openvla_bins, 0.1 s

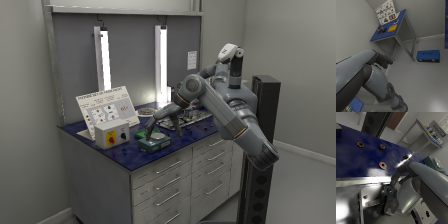R 158 46 2068, -2 94 35, 7 35 -93, 12, tips 17 25 109, 25 63 110, 6 45 63, -13 42 57. L -14 84 1028, 0 95 32, 100 1 -1, 96, tips 17 13 122, 29 -106 123, 6 -107 125, -18 -107 121. Base. Camera 733, 0 -95 -32

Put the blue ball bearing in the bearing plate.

128 128 128 128 128 128 42 128 128 128 128 130 128 128 128 128 128 128 128 128 128 128 128 128 128 255 128 128 128 128 128 128 128 128 128 128 128 128 128 128 128
